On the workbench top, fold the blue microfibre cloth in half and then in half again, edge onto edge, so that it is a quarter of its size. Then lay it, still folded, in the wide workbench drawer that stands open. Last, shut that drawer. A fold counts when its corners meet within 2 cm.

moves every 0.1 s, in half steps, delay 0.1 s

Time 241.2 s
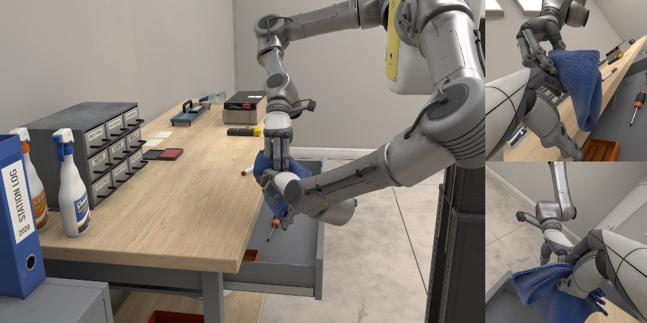C519 R519598521496597476484476404008t516535635i526560636m507559634r489544570e522522639 L516618514467574558538567436103t509510633i525394636m507388635r489456571e577543413

Li501499500
Lm500499500
Rm500502501 Li500501500
Li500501500
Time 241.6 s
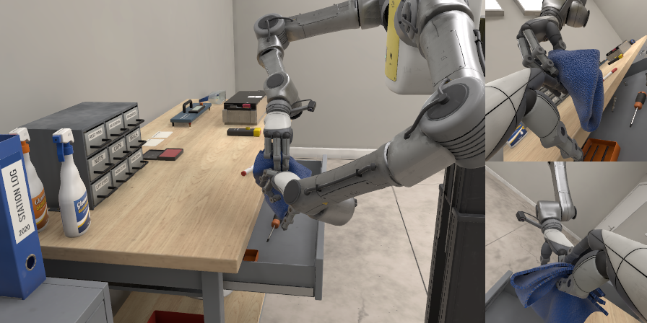C519 R519598521496597476484475404008t516535635i526560636m507559634r489544570e522523639 L516618514467574558538567436103t509510633i526394636m507388635r489456571e577543413

Li500502500m500499500
Li500502501
Li500502501
Ri500499499 Lm501499500
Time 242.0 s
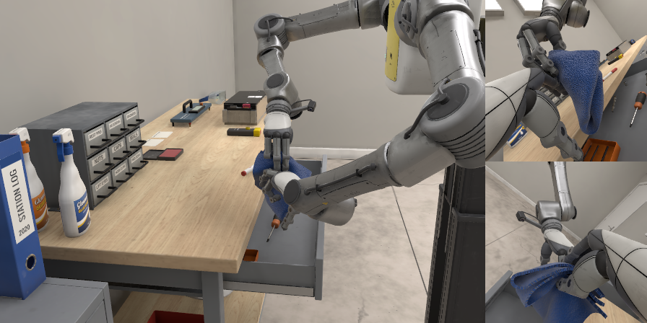C519 R519598521496597476484475404009t516535635i526560636m507559634r489544570e522523639 L516617514467574558538567436102t509510633i525396637m506388636r489456571e577543413

Li500498499
hold
Rt501505499i499498499m500501500 Li500496499
Rt501507498i499497499m500500501r500500499 Li500498500
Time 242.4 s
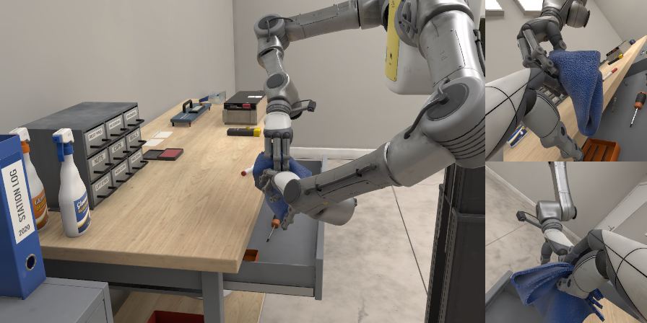C519 R519598521496597476484475404009t516535635i526561636m507559634r489544570e522523639 L516617514467574558538567436102t509510633i525397637m506387636r489456571e577543413

Rt501508498i499496499m500499500r500500497 Lm502499499
Rt501509498 Li500498499
Rt501508498r500500497
Rr500501497 Li501497499
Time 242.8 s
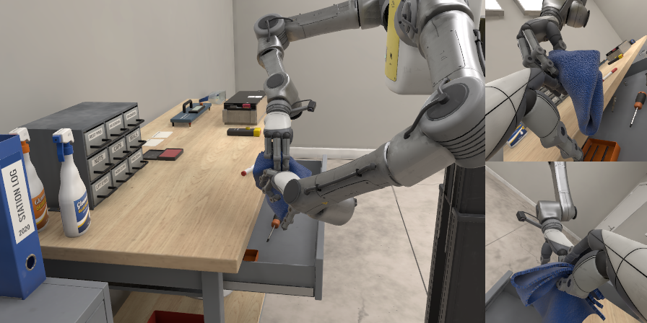C519 R519598521496597476484475404008t516535635i526560635m507559634r489544567e522523639 L516617514467574558538567436102t509510633i525396637m507388635r489456571e577543413

Rt501506499i500498500m500501501r500501498
Rt501505499r500501500 Lm501499500
Rr500499502
Li500499499
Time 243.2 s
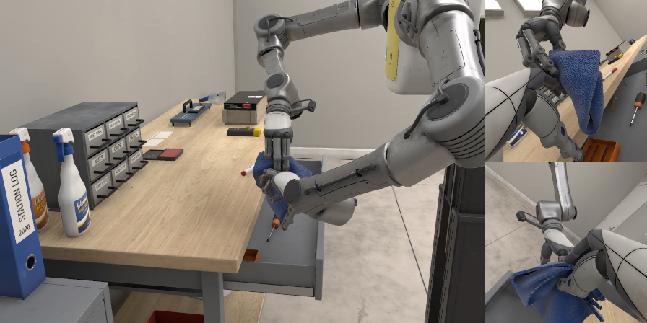C519 R519598521496597476484475404008t516535635i526560636m507559634r489544566e522523639 L516618514467575558538567436103t509510633i525395636m507386635r489456571e577543413

Rt501505499r500499502 Li500499500
Rr500500502 Lm501500500
Rr500500502 Li500498500m500501500
Rt501505499r500500502 Li500501500
Li500500499
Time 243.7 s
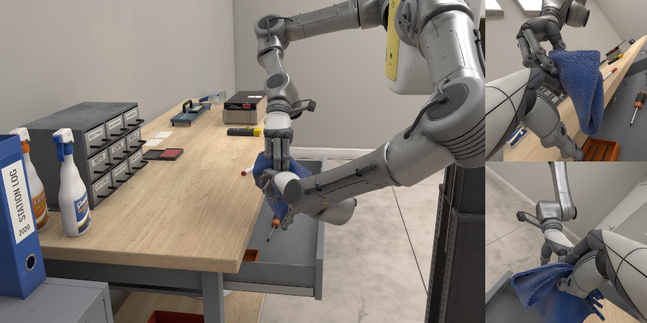C519 R519598521496597476484475404008t516535635i526560636m507559634r489544568e522523639 L516618514467575558538567436102t509510633i525395637m507388635r489456571e577543413

Li500499500
Rr500500501 Li500500501
Lm501499500
Li501499499
